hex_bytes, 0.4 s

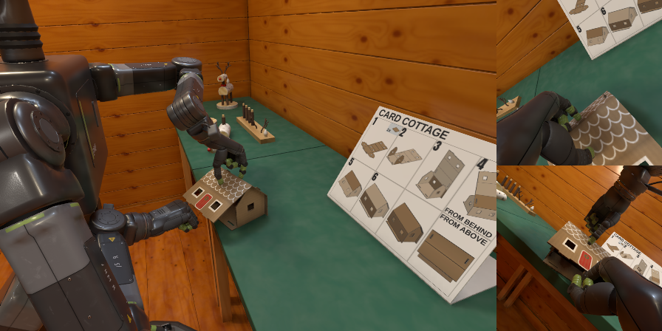R -164 480 624, 43 83 36, 65 -56 52, 0, tips 34 65 102, 21 42 63, 5 40 63, -10 38 59, -22 37 55. L -64 389 725, -4 100 -3, -84 -4 -54, 31, tips 15 -16 124, 15 -79 126, 6 -44 74, -10 -40 66, -21 -39 60. Base. Camera 503, -2 44 90, 100 4 0

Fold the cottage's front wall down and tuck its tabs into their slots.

80C804812800800800FFF800800800800800800800800800800800800800800800800800800800800800AC980280C8047FE8077F2800800800800800800800800800800800800
